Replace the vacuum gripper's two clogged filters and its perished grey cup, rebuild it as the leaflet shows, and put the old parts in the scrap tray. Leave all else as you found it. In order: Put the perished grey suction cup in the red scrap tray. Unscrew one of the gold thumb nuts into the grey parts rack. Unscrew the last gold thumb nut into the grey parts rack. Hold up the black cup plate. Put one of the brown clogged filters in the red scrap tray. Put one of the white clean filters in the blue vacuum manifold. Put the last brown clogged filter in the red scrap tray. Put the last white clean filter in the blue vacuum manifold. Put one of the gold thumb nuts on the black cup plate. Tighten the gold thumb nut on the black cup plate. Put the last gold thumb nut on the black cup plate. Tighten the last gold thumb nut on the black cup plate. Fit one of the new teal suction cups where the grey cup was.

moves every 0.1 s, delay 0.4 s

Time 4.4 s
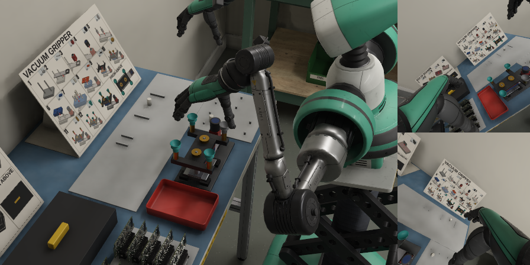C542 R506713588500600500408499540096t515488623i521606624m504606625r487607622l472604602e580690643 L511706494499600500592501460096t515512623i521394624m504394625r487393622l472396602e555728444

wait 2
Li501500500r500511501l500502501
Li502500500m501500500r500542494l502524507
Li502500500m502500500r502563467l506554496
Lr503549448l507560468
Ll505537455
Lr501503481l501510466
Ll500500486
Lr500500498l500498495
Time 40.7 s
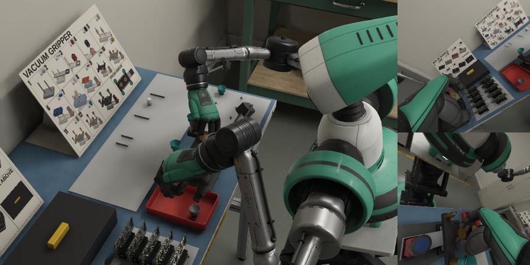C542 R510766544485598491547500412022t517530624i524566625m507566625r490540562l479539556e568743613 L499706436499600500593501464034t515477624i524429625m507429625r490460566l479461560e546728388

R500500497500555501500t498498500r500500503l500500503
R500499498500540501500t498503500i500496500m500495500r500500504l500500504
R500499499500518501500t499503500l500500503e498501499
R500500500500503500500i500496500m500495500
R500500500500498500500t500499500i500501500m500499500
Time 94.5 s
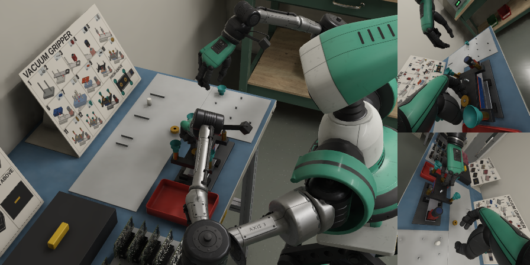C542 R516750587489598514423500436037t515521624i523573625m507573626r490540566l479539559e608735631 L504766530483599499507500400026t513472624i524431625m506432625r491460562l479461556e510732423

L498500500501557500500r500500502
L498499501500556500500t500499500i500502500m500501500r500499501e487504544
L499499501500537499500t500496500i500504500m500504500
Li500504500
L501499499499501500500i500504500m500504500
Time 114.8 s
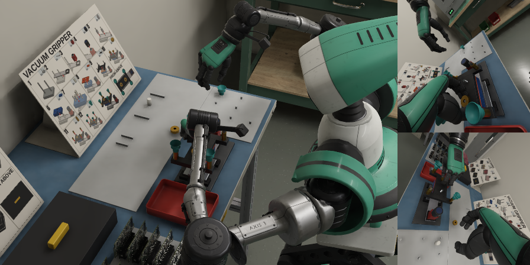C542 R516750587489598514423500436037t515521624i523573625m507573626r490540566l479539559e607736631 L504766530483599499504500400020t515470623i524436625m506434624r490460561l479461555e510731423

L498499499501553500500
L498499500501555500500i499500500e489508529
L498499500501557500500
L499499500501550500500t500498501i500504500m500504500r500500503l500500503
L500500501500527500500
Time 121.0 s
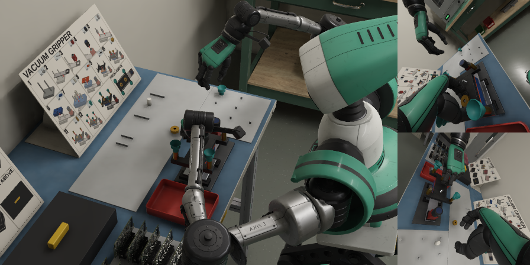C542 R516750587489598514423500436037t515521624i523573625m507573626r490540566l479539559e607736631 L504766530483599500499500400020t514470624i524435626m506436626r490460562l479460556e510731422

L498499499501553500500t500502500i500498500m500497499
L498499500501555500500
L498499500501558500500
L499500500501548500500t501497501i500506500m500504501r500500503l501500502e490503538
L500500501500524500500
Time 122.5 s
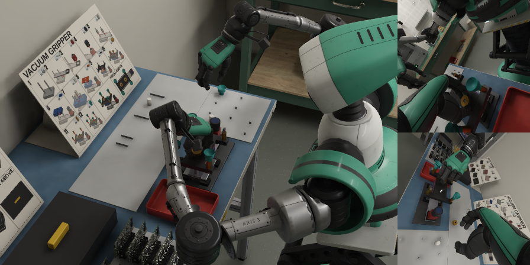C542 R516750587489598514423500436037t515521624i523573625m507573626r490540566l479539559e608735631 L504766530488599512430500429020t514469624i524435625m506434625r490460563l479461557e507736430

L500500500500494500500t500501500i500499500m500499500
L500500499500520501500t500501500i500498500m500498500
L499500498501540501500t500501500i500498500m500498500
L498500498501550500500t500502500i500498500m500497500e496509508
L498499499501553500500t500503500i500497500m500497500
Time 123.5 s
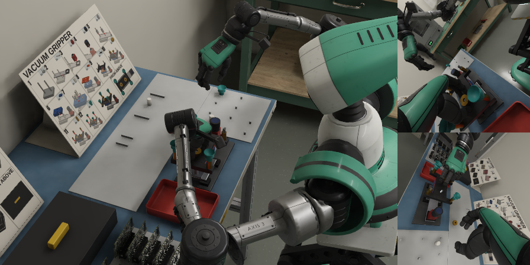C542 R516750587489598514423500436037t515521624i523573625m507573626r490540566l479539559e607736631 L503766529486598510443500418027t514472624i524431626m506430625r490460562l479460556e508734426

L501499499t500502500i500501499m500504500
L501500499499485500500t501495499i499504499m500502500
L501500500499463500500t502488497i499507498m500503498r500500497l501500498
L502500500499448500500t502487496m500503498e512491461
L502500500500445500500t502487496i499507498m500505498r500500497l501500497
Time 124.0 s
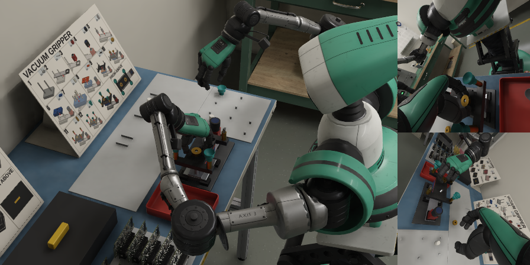C542 R516750587489598514423500436037t515521624i523573625m507573626r490540566l479539559e607736631 L503765530495598518406501466023t515471624i524434626m506433625r490460566l479461559e504736439

L502500500500447500500t502485496i498509498m500506498r500500497l501500497
L502500501500449500500r500500497
L501499502500453500500t503486496r500500497l500500498
L501498501501469500500r500500497l500500498
L500497500
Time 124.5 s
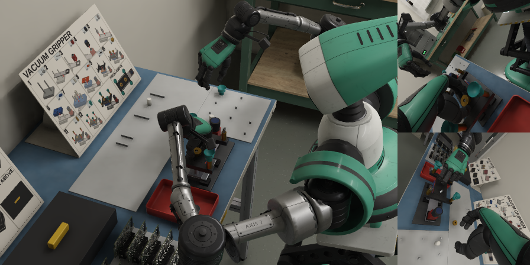C542 R516750587489598514423500436037t515521624i523573625m507573626r490540566l479539559e607736631 L504766529486599509447500415020t514469624i524435625m506434625r490460563l479461557e508733426

L500497500r499499498l500499498
hold
hold
L500499500t501492498i499505499m500503499
L500500500500504500500t500499500i500501500m500501500l500501500
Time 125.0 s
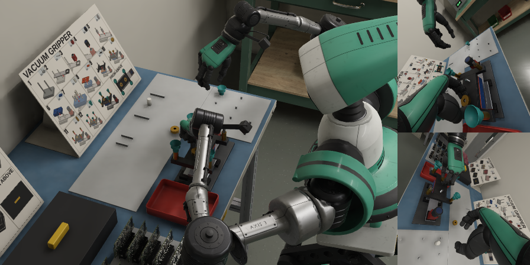C542 R516750587489598514423500436037t515521624i523573625m507573626r490540566l479539559e607736631 L504765529484599499509501400020t514469624i524435626m506434625r491461559l479461554e510729422

L500500499500521500500t500501500i500499500m500499500r500500501e501502499
L500501498500540500500t500501500i500498500m500498500
L499500498500550500500t500502500i500498500m500497500
L499500499501553500500t500503500i500498500m500497500
L498500499501555500500t500503500i500498500m500497500e488509531
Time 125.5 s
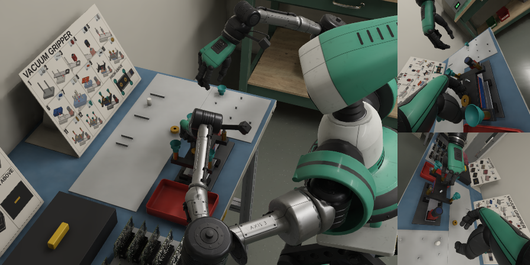C542 R516750587489598514423500436037t515521624i523573625m507573626r490540566l479539559e607736631 L504765530483599500503501400022t515471624i524434626m506434625r490460557l478461552e510729422

L498500500501558500500t500503500i500498500m500499500r500500502l501500502
L499499501501546500500t500496500i500507499m500505500r500500508l501500507
L500501501500522500500m500505500
Lm500505500
L500500498499499500500t501499499i499503499m500500499
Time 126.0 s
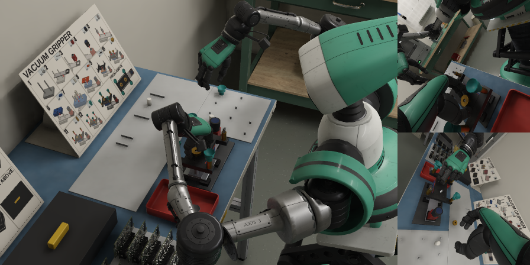C542 R516750587489598514423501436037t515521624i523573625m507573626r490540566l479539559e607736631 L503765529490598514420501439029t514474624i524430626m506429625r490460558l478461552e507734430

L500500499499485500500t501494498i499504499m500502499r500500498l500499499
L501500500499462500500t502489497i499506498m500504498r500500497l500500497e509494467
L502500500499448500500t501489497i499507498m500506498r500500497
L502500500500445500500t501488497i498508498m500506498r500500497l501500497
L502500500500447500500t502486496i498509497m500508497r500500497
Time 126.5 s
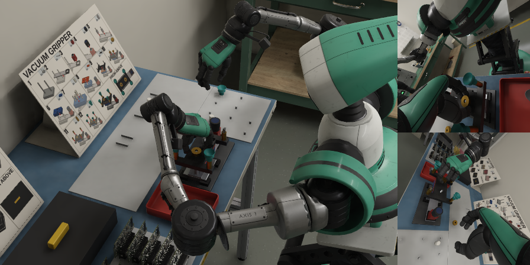C542 R516750587489598514423500436037t515521624i523573625m507573626r490540566l479539559e607736631 L504765530495598517407501463022t515471624i524435626m506433625r490460566l479461559e504736439

L501500501500449500500i498508498r500500497l501499498e507485485
L501500501500453500500r500500497l500499498
L500498500500469500500l500500498
L500497500r500499497l500500498
L500498499500498501500
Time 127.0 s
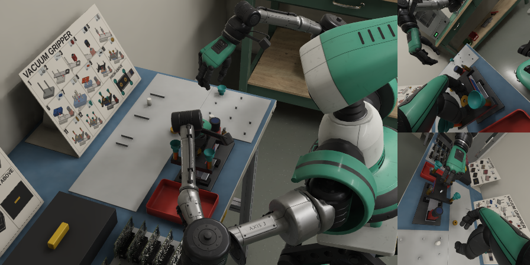C542 R516750587489598514423500436037t515521624i523573625m507573626r490540566l479539559e608735631 L504765529484599505473500404020t514469624i524436625m506434625r490460561l479461555e509732423

L500499499t501491498i499506499m500504499l500499499
Li499506498r500499499l500499499
Lt500492498i499507498
Lm500505498r500499499l500499499
L500497499r499499499
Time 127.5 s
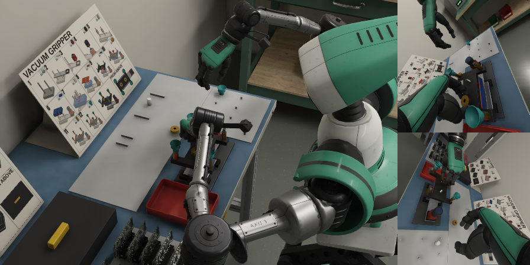C542 R516750587489598514423500436037t515521624i523573625m507573626r490540566l479539559e607736631 L504765530483599499510501400020t515469624i524435626m506434625r490459557l479460552e510728422

L500495499r499499499
L500489500t500489497m500506498
L500483500t500488496i499508498r500499500
L500477499t500489497i499507498
L500475499t500491497i499506498m500505498
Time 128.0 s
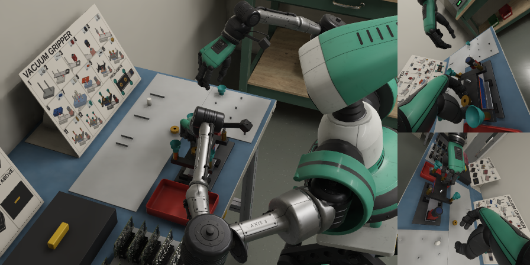C542 R516750587489598514423500436037t515521624i523573625m507573626r490540566l479539559e607736631 L504764529483599499510501400020t515470624i524435625m506434625r490458556l478458551e510728422

L501479500e500490503
L500485501i499505499e500492502
L500492500t501490498e500496501
Le500499501
hold
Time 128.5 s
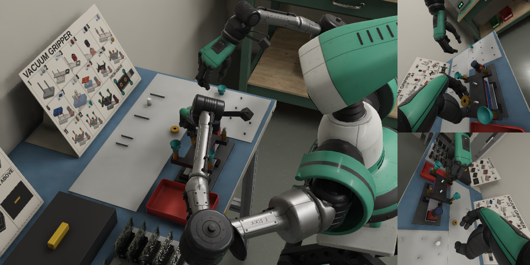C542 R516750587489598514423500436037t515521624i523573625m507573626r490540566l479539559e607736631 L504754529483599499510501400020t514470624i524436625m506434625r490457556l478458551e510724423

hold
L496496499500502500500
L490491497500504500500t502491497m499504499
L479488494500506500500t502492498i499504499m499503499
L468487491500510500500t501493498m500503499
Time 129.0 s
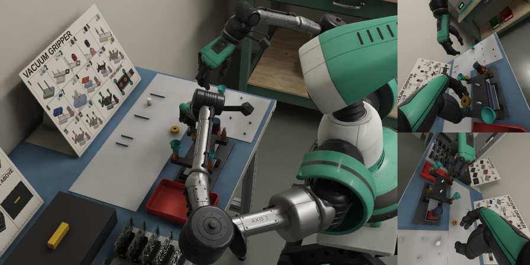C542 R516750587489598514423500436037t515521624i523573625m507573626r490540566l479539559e607736631 L504751529483599499510501400020t514470624i524436625m506434625r490457556l478458551e510722424

L459493489501513500500
L454502487501515500500t500492498m500504499e499507501
L456512487500515500500t501491498i499505499
L461521489500513500500t501490497i499505498
L468532492500510501500t501489497i499507498m500506498
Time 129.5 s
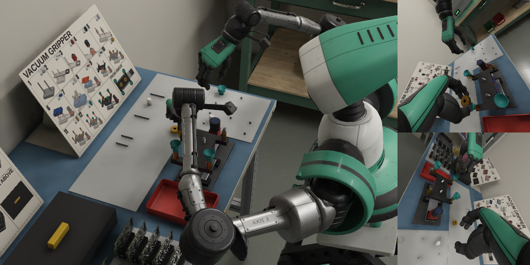C542 R516750587489598514423500436037t515521624i523573625m507573626r490540566l479539559e607736631 L493746526483599501497501400020t515470624i524436626m506434625r490457556l478458551e510723423

L474540493500509501500
L479545494500507501500
L483547495500506501500e500514501
L487545496500504500500t500492498i499505499m500504499
L491541498500503500500t500490498i499506499m500505499
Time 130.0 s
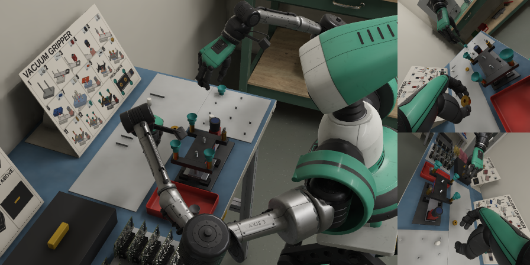C542 R516750587489598514423500436037t515521624i523573625m507573626r490540566l479539559e608735631 L472758520484599505474501403020t515470624i524436625m506434625r490457556l478458551e509729424

L496535499i499506498
L498528499t501493499i499504499m500504499
L499519499t501493498
L500511500t501494498i499503499m500503499
Lt500498500i500501500m500501500
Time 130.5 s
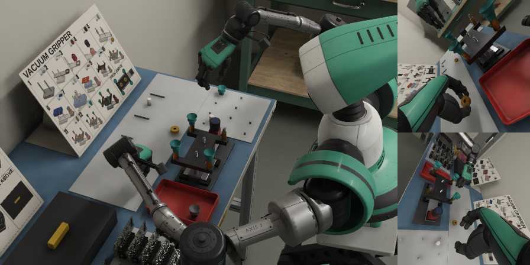C542 R516750587489598514423500436037t515521624i523573625m507573626r490540566l479539559e607736631 L464782518485599506465501406020t514470624i524436626m506434625r490457556l478458551e508738426

Lt499500500i500499500m500499500
Lt500501500m500498500
Lt500501500i500497500m500498500
Lt500502500i500496500m500497500
Lt501505500i500492500m500495500r500501501l500501501
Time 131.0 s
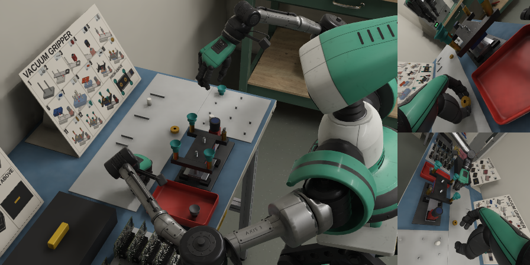C542 R516750587489598514423500436037t515521624i523573625m507573626r490540566l479539559e607736631 L464789518484599506465501406022t514472625i524436625m506434626r490457556l478458551e509742426

Lt501506500i500489500m500495500r500500503
Li500490500r500501504l501502505
Li500493501r500503505l501501504
Lr500502506
Lr500501505l501501503
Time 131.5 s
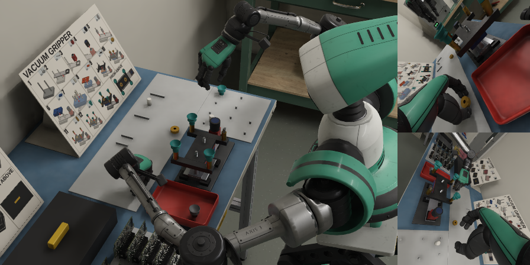C542 R516750587489598514423500436037t515521624i523573625m507573626r490540566l479539559e607736631 L464789518484599506465501406031t514476625i524431625m506429626r490458557l478459551e509742426

Li500499500
Ll500501502
Li500501500r500500501l500500502
Li500501500
Rt500496501i500505502m499496497 Li500502500
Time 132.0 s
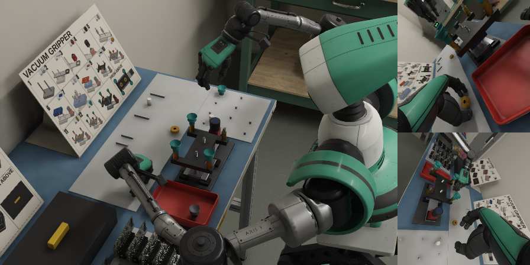C542 R516750587489598514423500436037t515521624i523573625m507573626r490540566l479539559e607736631 L464789518484599506465501406039t514479625i524424626m506427626r490460565l479461557e509742426

Rt500486502i498516503m498482486
Rt500475500i495525500m499473469 Li500502500
Rt500473498i494525497m501477461 Li500503500
Rt500481497i494516496m501489469
Rm501497483
Rt500497499
Rm500501496 Li500502500
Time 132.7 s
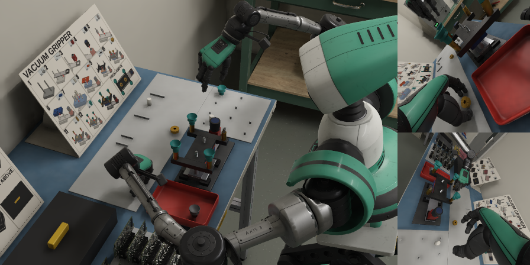C542 R516750587489598514423500436049t515507626i521590628m505553609r490540566l479539559e607736631 L464789518485599507465501406038t514479625i524425626m506427626r490460566l479461559e509742426

Rm500501497
hold
Li500501499
hold
hold
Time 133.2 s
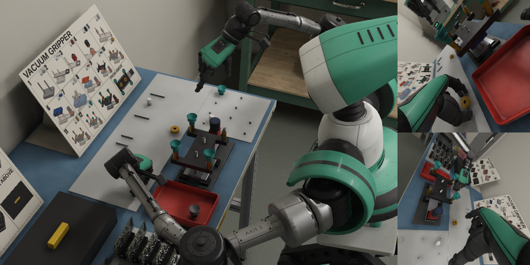C542 R516750587489598514423500436071t515488623i515605624m506543576r490540566l479539559e607736631 L464789518485599507465501406037t514479625i524427626m506427626r490460566l479461559e509742426

hold
Rt500508501i500491501 L501491500
R500499500t500514501i500486501 L502480501500498500500
Rt500514499i500485496 L506466503500494500500i500499501
Rt500512494i500486489 L510456504500490499500t501503500i500497501m500498500e500480495
Rt500512487i500487484 L515450506499485498500t501508500i500491501m500492500
Rt501511485i501489488 L519451508499480497500t500513500i500487500m500487500
Rt501509489i501490494 L522455511499476497500t500516500i500484500m500484500
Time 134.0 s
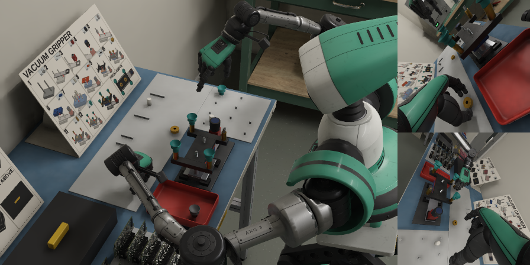C542 R516750587489598514423500436059t515496624i515596625m506543575r490540566l479539559e607736631 L464785518484599506466501406037t514479625i524428625m506427626r490460566l479461559e509741426

Rt501512494i501491498 L524459512500474497500
L526466512500472497500
Rt501510499i501495500 L527475511500471496500e500479504
Rt500503500i500499500 L527485512501471496500
Rt500497499i501497499m500500499r500500499l500500499 L527492512501471497500
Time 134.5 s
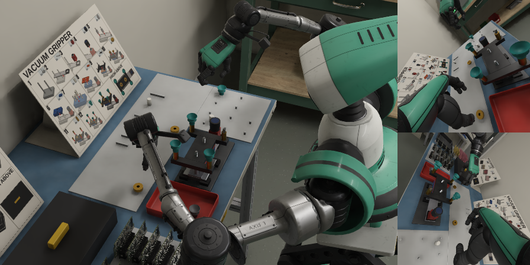C542 R516750587489598514423500436028t516516609i516574608m506543575r490540566l479539559e607736631 L473760522487599501497500400063t515492625i524414626m506414626r490460566l479461559e509730423

Rt500496500i500498500m500501500r499500500l500500501 L527497512501471497500
Rt501502500i500498500l500500501 L527499512501471497500
Rr500500501 L527500512502471497500
Rt500504500i500499500 L527500512502471498500e495484528
Rt500500499i500498500l501500500 L525502511502473498500e496485529
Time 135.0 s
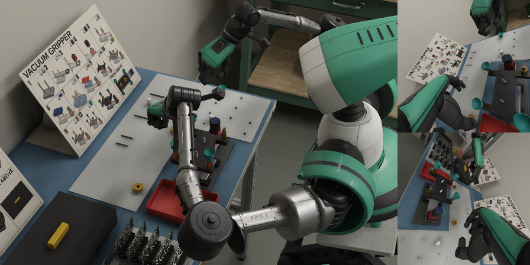C542 R516750587489598514423500436014t517526606i517567607m506543574r490540566l479539559e607736631 L487749528493600497548501412075t515498625i524408626m506408626r490460566l479461559e509720426

Rt500502499i501496499m500499498r500500498l501500498 L522505509502477498500e497489527
Rt500499500i500499500m500499500r500500499l500500499 L515507506501484499500e498493520
Rt500502500i500498499m500500499 L509506503500490500500
Rt500501501i499502501m500500501r500500501l500500501 L504503502500495500500
hold
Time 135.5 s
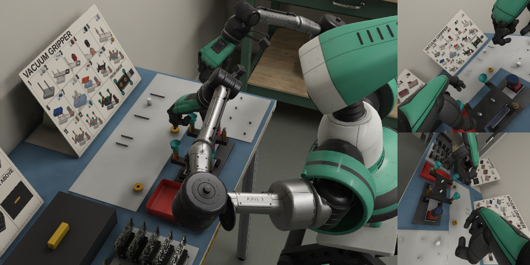C542 R516750587489598514423501436011t517528606i518565608m506544574r490540566l479539560e607736631 L502749535499600499586500449075t515498625i524408626m506408626r490460566l479461559e506713439

L501500500
hold
hold
hold
L500506500
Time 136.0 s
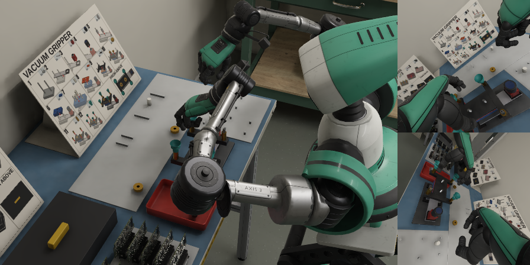C542 R516750587489598514423500436009t517529606i518564608m506543574r490540566l479539559e607736631 L506751537500600501594500465075t515498625i524408626m506408626r490460566l479461559e506711446

L500514500
L500523500
L500529500
L500530500
L501527500e498509501
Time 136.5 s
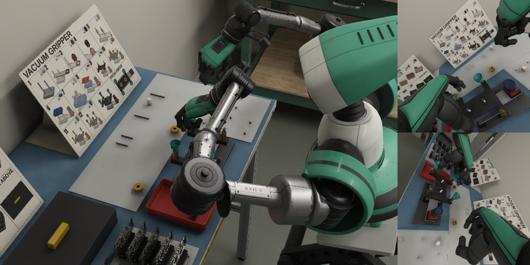C542 R516750587489598514423500436009t517530607i517565608m506543574r490540566l479539560e607736631 L507753537500600500594500465075t515498625i524408626m506408626r490460566l479461559e505711446

L500519500
L500511500
L501505500
L501501500500499500500
hold
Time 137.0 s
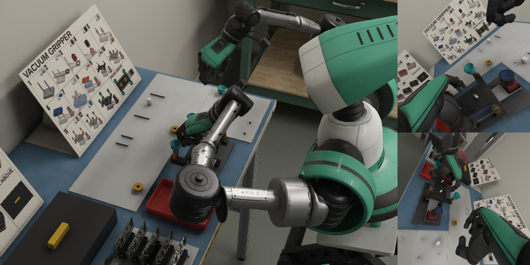C542 R516750587489598514423500436009t517530607i517565608m506543574r490540566l479539560e607736631 L506768537500600500594500465075t515498625i524408626m506408626r490460566l479461559e504717446

Lt500498500i500501500m500503500
Lt500493500i500506500m500508500
Lt500489500i500510500m500512500
Lt500489500i500510500m500512500
Lt500490500i500510500m500512500
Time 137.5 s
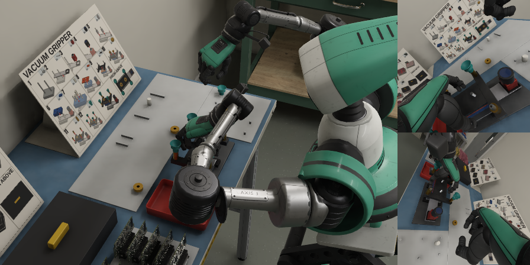C542 R516750587489598514423500436009t517530607i517565608m506543574r490540566l479539560e607736631 L507770537500600500594500465075t515498625i524408626m506408626r490460566l479461559e504719447

Lt500496500i500511500m500500499
Li500501500m500503499
Lt501485498i499505499m500508498r500500498l500499498
Lt502474495i499510498m500514497r500500497l501500497
Lt502472494i499513498m500515496r500500497l501500497
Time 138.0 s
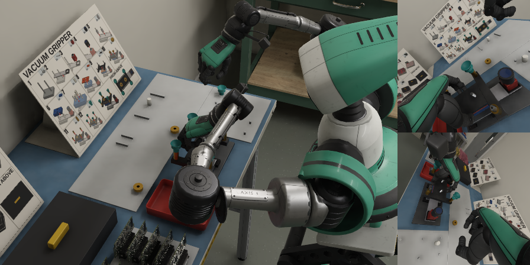C542 R516750587489598514423500436009t517530607i517565608m506543574r490540566l479539560e607736631 L506770538500600500594500465053t515488625i524421626m506420626r490460566l479461559e504719447

L500499500t502471493i499516497m500518495r500500497l501499498
L500497500r500500497l501500498
L500494500r500500497l500500498
L500489500r500500497l500500498
L500486500
L500483500t502470494r500499497l500499498
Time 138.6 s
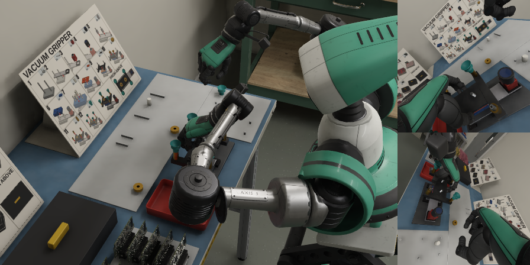C542 R516750587489598514423500436009t517530607i517565608m506543574r490540566l479539560e607736631 L507770537500600500594500465050t515486624i524421626m506420625r490460563l479461556e504719447

L500481500
L500479500
L500478499
L501481499t502469493m499516496r500499499l500499499e503489499
L500486500
